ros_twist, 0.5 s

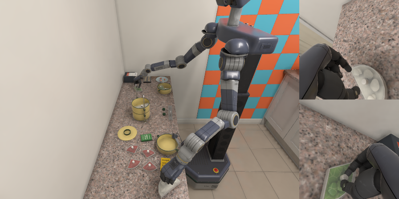R 662 -365 42, 0 0 -100, 94 -34 0, 1, tips 16 35 124, 16 58 124, 7 45 62, -10 43 56, -22 42 51. L 416 601 101, 0 0 -100, -86 -51 0, 19, tips 15 -23 124, 15 -71 125, 6 -43 74, -10 -40 66, -21 -39 60. Base. Camera 474 1012 872, 4 -81 -58, -100 -3 -3

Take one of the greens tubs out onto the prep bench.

right_twist: {linear: {x: 0.000, y: 0.000, z: 0.000}, angular: {x: 0.00, y: 0.00, z: 0.00}}
right_gripper: {position: 0.015}
right_thumb: {thumb_x: -0.002, thumb_y: -0.044, thumb_z: 0.009}
right_index: {index_x: -0.005, index_y: 0.039, index_z: 0.010}
right_middle: {middle_x: 0.000, middle_y: -0.002, middle_z: 0.009}
right_ring: {ring_x: 0.000, ring_y: -0.002, ring_z: 0.007}
right_little: {little_x: -0.001, little_y: -0.003, little_z: 0.007}
left_twist: {linear: {x: 0.000, y: 0.000, z: 0.000}, angular: {x: 0.00, y: 0.00, z: 0.00}}
left_gripper: {position: 0.019}
left_thumb: {thumb_x: 0.000, thumb_y: 0.000, thumb_z: 0.000}
left_index: {index_x: 0.000, index_y: 0.000, index_z: 0.000}
left_middle: {middle_x: 0.000, middle_y: 0.000, middle_z: 0.000}
left_ring: {ring_x: 0.000, ring_y: 0.000, ring_z: 0.000}
left_little: {little_x: 0.000, little_y: 0.000, little_z: 0.000}
cmd_vel: {linear: {x: 0.000, y: 0.000}, angular: {z: 0.000}}
